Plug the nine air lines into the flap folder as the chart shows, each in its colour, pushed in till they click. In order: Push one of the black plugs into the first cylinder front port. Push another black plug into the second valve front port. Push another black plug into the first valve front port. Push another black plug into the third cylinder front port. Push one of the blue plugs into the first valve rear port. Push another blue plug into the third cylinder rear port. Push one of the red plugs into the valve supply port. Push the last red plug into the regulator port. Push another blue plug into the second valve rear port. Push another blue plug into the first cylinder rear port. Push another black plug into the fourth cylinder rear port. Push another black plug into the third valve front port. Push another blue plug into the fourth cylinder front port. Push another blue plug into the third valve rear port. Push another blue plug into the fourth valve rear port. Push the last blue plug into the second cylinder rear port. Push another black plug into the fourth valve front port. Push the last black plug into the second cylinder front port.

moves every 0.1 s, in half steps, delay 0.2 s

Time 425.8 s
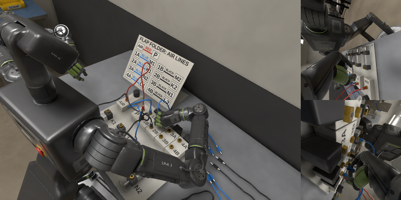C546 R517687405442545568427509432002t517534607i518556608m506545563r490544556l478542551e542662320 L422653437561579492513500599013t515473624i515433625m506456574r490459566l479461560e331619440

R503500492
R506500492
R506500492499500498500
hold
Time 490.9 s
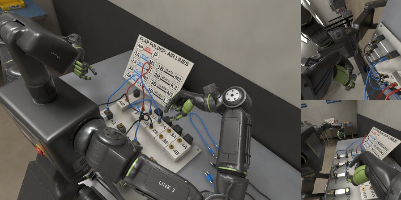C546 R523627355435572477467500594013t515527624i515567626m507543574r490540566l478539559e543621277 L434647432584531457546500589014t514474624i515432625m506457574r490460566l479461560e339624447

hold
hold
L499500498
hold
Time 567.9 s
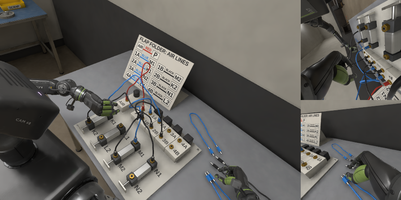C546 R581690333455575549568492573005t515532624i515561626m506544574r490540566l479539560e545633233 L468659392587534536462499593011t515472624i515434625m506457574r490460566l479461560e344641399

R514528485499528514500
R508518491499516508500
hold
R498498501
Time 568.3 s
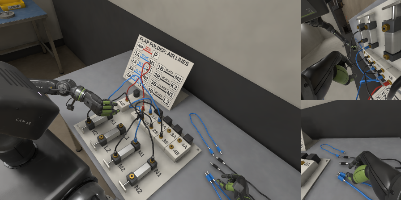C546 R584696330458571556580500560005t515532624i515561626m506544574r490540566l479539560e545633232 L468659392587534536462499593011t515472624i515434625m506457574r490460566l479461560e344641399

hold
hold
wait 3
R497496503
hold
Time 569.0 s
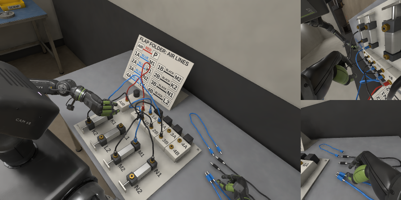C546 R584696330458571556580500560005t515532624i515561626m506544574r490540566l479539560e545633232 L468659392587534536462499593011t515472624i515434625m506457574r490460566l479461560e344641399

hold
hold
R497510490501508502500t500501500i500499500
R495522478503514500500
R493526477503514500500t500506499i501494499m500500499r500500499l500500499
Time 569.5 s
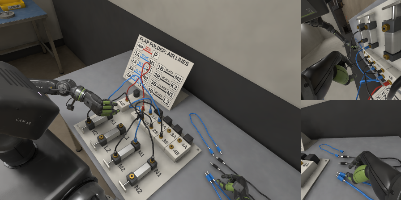C546 R584696331458571556580500560005t515532624i515561626m506544574r490540566l479539560e545633232 L468659392587534536462499593011t515472624i515434625m506457574r490460566l479461560e344641399

R496524480501512502500t500501500i500499500m499500500r500501500l500499500
R495518488t500504499i501495499m500500499r500500499l500500499
R496512495500502500500t500499500i500502500m500500501r500500501l501500500
R498508501
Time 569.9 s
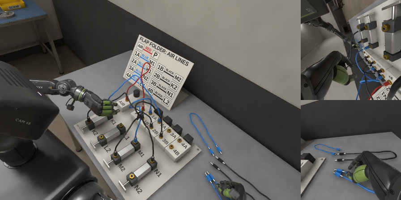C546 R584702327463570562586500551000t515536624i516557625m506544574r490540566l478539559e543633230 L468659392587534536462499593011t515472624i515434625m506457574r490460566l479461560e344641399

R498508501
hold
Rt500492500i499507500
R496498498i499507500r500500499e496506495
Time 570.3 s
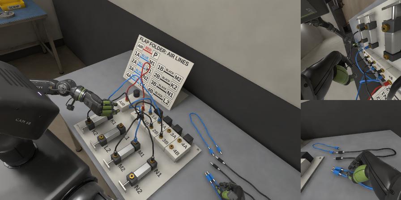C546 R583704326464570562586500551001t515535624i516559625m506544575r490540567l479539559e543635230 L468659392587534536462499593011t515472624i515434625m506457574r490460566l479461560e344641399

R492498499
R487498500t500490500i500510500
R488496505i500508500
R488498510
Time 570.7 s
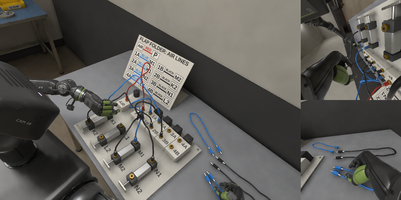C546 R583705326463570562586500551011t515528624i515565625m506544575r490540566l479539559e543636229 L468659392587534536462499593011t515472624i515434625m506457574r490460566l479461560e344641399

R487496519
R485498523
R485498523t500502500
R487498522t500506500i500496500m500500498r500500499
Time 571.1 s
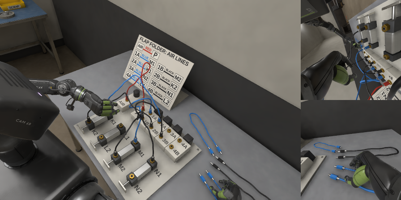C546 R580704328464570562586500551023t515520624i515573625m506544575r490540566l479539559e543635230 L468659392587534536462499593011t515472624i515434625m506457574r490460566l479461560e344641399

R490498522t500504500i500497500m500500499r500500501
R491498521t500505499i500494499r500500499
R496496517t501514497i501486497m500500497r500500497l500500498
R499496511t500502500i500498500m500500501r500501500l499500500
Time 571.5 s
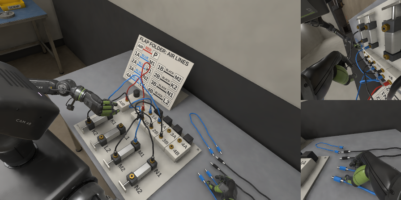C546 R578705333463570562586500551018t515524624i516570625m506544573r490540566l479539559e545635232 L468659392587534536462499592011t515472624i515434625m506457574r490460566l479461560e344641399

R502498506t501511498i501489498m500500499r500500499l500500499
Rt500498501i500501501m500500502r500500502l500500501
Rt500509498i501490498m500500498r500500499l500500499
Rt499492502i499508502m500500502r500500501l500500501
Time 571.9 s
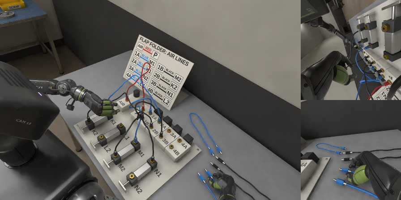C546 R578704336464570562586500551007t516532623i516563624m506544573r490541565l478539559e546636234 L468659392587534536462499592011t515472624i515434625m506457574r490460566l479461560e344641399

Rr500500501
Rm500500502
hold
R497498503
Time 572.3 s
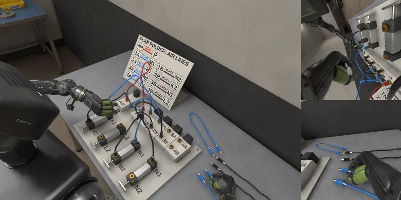C546 R578705336464570562586500551011t515529624i516565625m507544574r490540566l479539559e546636234 L468659392587534536462499593011t515472624i515434625m506457574r490460566l479461560e344641399

R491500508
R489500512
R489500512
R492500509
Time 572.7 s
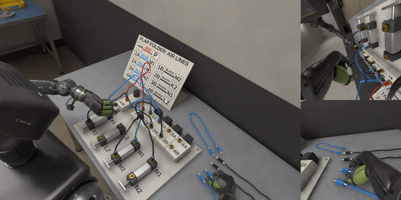C546 R577705337464570562586500551014t515527624i515567625m507544574r490540566l479539559e546636235 L468659392587534536462499593011t515472624i515434625m506457574r490460566l479461560e344641399

hold
hold
hold
Rt500505500i500495500
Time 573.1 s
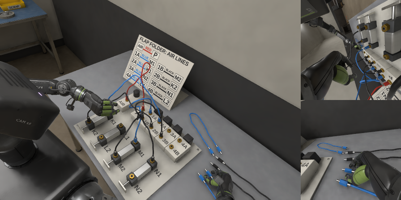C546 R576705339463570562586500551014t515526624i515567625m507544574r490540566l479539559e547635236 L468659392587534536462499593011t515472624i515434625m506457574r490460566l479461560e344641399

hold
Rt500505500i500495500
Rt500504500i500495500
Rt500504500i501495500
Rt500504500i501495500
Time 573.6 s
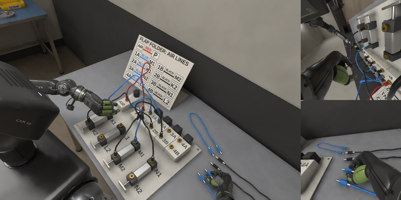C546 R576705339464570562586500551007t515531624i516562625m507544574r490540566l479539559e547635236 L468659392587534536462499593011t515472624i515434625m506457574r490460566l479461560e344641399

Rt499500500i500498500
Rt501512496i502488495m500500498r500500499l500500499
Rt502523490i504477489m500500497r500500497l501500497
Rt504532485i506470484m500500497
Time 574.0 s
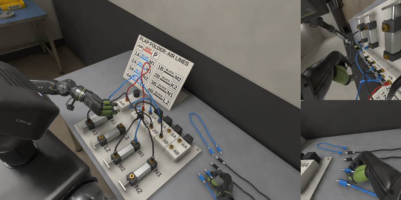C546 R576705339464570562586500551004t515533625i516559626m507544574r490540566l479539559e547635236 L468659392587534536462499593011t515472624i515434625m506457574r490460566l479461560e344641399

Rt504530486m500500497r500500497
Rm500500497r500500497l501500498
Rm500500497l500500498
Rm500500497r500500497l500500498
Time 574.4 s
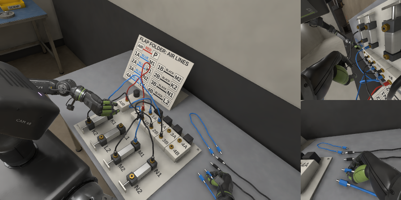C546 R576705339464570562586500551000t515535624i516557625m507544571r490540563l479539557e547635236 L468659392587534536462499593011t515472624i515434625m506457574r490460566l479461560e344641399

Rm500500497r500500497l500500498
hold
Rm500500497r500501497l500501498
R497494500
R497484500
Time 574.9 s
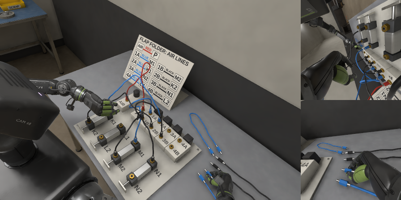C546 R576705339464570562586500551000t515535624i516557625m507544566r490540559l479539553e547635236 L468659392587534536462499593011t515472624i515434625m506457574r490460566l479461560e344641399

R500464500m500501498r500501499l500501499
R499442498
R497446497
R496472498r499501499l500501499
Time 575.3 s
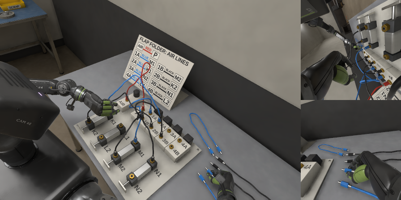C546 R576700339464569562586500551001t515535624i516557625m507545564r490541557l478541552e547632236 L468659392587534536462499593011t515472624i515434625m506457574r490460566l479461560e344641399

hold
R498498501
hold
R497496500499498498500
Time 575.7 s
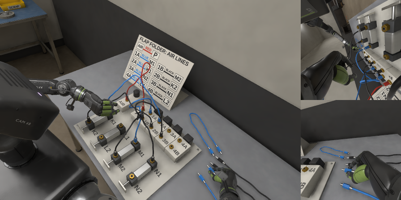C546 R576695339464570562586500551001t515535624i516557625m507545563r490542556l478542551e547628234 L468659392587534536462499593011t515472624i515434625m506457574r490460566l479461560e344641399

R496492495493488492500
R495488494487480485500
R493486492484476482500
R493486492483474480500
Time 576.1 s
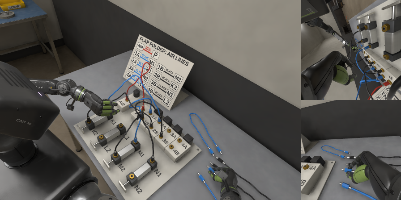C546 R576694338463573557583499555001t515535624i516557625m507545563r490542556l478542551e547628234 L468659392587534536462499593011t515472624i515434625m506457574r490460566l479461560e344641399

R492486491484474482500
R492486491486472483500
R492488491486472483500
R492488491487472482500
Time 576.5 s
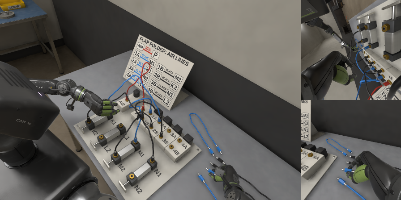C546 R575692336464584541571496571001t515535624i516557625m507545563r490542556l478542551e547627234 L468659392587534536462499593011t515472624i515434625m506457574r490460566l479461560e344641399

R492488491488470484500
R492488491490470485500
R491490492490470485500
R492492491490468485500
